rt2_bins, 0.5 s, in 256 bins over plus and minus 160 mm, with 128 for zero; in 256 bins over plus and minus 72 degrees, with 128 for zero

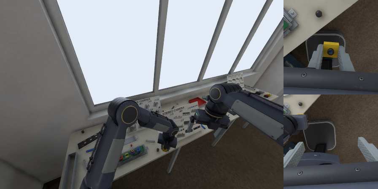R 399 -197 429, 0 0 -100, 0 -100 0, 110. L 422 -54 169, 0 0 -100, -8 -100 0, 29. Base. Camera 58 21 831, 81 20 -55, 24 -97 0

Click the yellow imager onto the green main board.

0 128 128 128 128 128 128 0 128 128 128 128 128 128 254 106 174 124
